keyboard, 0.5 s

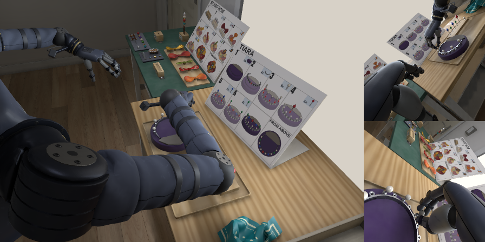R 11 666 806, 26 95 19, 4 -20 98, 4, tips 15 38 124, 24 58 125, 6 57 125, -10 41 59, -21 41 54. L -313 593 951, 34 94 -8, -91 35 22, 96, tips 15 12 123, 21 -106 124, 4 -106 125, -13 -107 122, -28 -104 102. Base. Camera 738, 0 66 75, 100 -1 0

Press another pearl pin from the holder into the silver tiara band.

R> d1 w2 k3 j3 z4 thumb -1 -8 1 index 1 8 2 middle 0 3 0
